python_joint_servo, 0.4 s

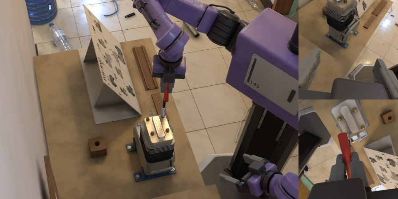R joints 125 69 84 127 69 131 153, 362 -243 456, 0 0 -100, 63 -77 0, 13. L joints 106 65 70 124 -27 -53 -47, 395 63 365, -10 -80 -59, -99 13 0, 94. Torso joints 824. Base. Camera 1100 269 1592, -47 -37 -80, -66 75 5
right.servo_j([2.188, 1.209, 1.461, 2.208, 1.199, 2.289, 2.667])
right.gripper.move(0.013)
left.servo_j([1.859, 1.128, 1.226, 2.168, -0.476, -0.926, -0.827])
left.gripper.move(0.094)
torso.move(0.824)
base.move(0.000, 0.000, 0.000)

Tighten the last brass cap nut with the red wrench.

right.servo_j([2.201, 1.205, 1.463, 2.201, 1.200, 2.304, 2.652])
right.gripper.move(0.005)
left.servo_j([1.858, 1.129, 1.226, 2.169, -0.475, -0.927, -0.828])
